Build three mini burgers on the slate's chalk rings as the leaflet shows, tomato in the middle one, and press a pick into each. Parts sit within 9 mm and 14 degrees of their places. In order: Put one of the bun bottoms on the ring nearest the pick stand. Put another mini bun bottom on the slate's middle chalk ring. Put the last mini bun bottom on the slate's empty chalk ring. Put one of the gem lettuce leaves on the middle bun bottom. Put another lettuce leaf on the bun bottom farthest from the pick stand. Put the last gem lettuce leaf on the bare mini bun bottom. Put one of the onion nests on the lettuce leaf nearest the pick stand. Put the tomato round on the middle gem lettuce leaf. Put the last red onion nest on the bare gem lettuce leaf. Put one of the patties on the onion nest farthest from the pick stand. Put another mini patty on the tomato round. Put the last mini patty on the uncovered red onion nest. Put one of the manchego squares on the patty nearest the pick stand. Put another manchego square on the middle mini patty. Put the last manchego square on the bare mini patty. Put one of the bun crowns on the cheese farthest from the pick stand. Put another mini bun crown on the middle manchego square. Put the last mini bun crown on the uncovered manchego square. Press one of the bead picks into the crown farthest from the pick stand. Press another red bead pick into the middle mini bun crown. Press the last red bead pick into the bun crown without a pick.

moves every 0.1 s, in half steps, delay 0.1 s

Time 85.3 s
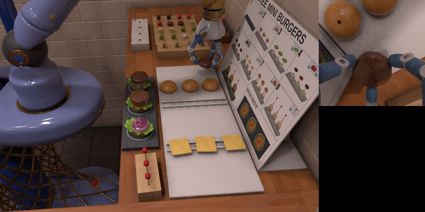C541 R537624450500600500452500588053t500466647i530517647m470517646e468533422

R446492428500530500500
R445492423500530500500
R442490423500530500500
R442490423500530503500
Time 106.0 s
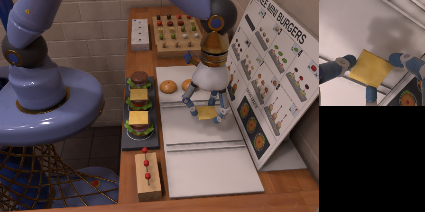C541 R527622387501600499600499507054t500467646i532517647m469517647e458525405

R422490572
R424490574501502501500
R424490574
R424490574
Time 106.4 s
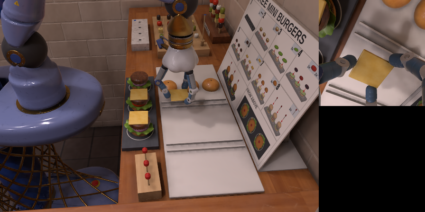C541 R510620403501600499600499506053t500467646i531518647m469517647e442515412

R422492575
R422492575501502504500
R425490575
R428496570
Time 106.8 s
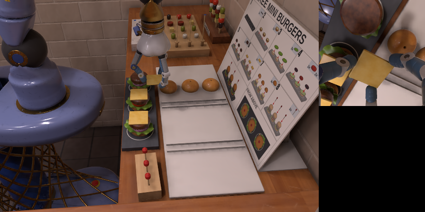C541 R493618420501600499600499506053t500467646i531518647m469517647e427510416

R437504562
R460518539
R483530518
R497522505
